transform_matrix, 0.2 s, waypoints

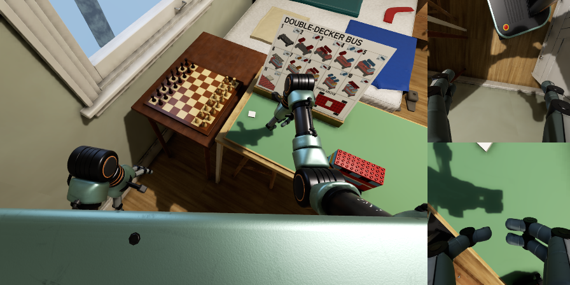R 554 -253 85, -1 0 -100, 53 -85 0, 18, tips 0 -18 129, 12 17 130, -12 17 131. L 258 257 152, 0 0 -100, -93 36 0, 126, tips 0 75 145, 12 -74 147, -12 -74 147. Base. Camera 116 2 772, 46 1 -89, 2 -100 0
right matrix: 0.849 0.528 -0.006 0.554 0.528 -0.849 -0.004 -0.253 -0.007 0.000 -1.000 0.085; gripper: 0.018; thumb: 0.000 -0.018 0.129; index: 0.012 0.017 0.130; middle: -0.012 0.017 0.131
left matrix: -0.362 -0.932 -0.004 0.258 -0.932 0.362 0.002 0.257 -0.001 0.004 -1.000 0.152; gripper: 0.126; thumb: 0.000 0.075 0.145; index: 0.012 -0.074 0.147; middle: -0.012 -0.074 0.147
base: 0.000 0.000 0.000

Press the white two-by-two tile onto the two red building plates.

right matrix: 0.891 0.455 0.002 0.566 0.455 -0.891 -0.004 -0.239 0.000 0.004 -1.000 0.051; index: 0.012 0.016 0.130; middle: -0.012 0.016 0.131
left matrix: -0.365 -0.931 0.000 0.258 -0.931 0.365 0.009 0.257 -0.008 0.004 -1.000 0.151
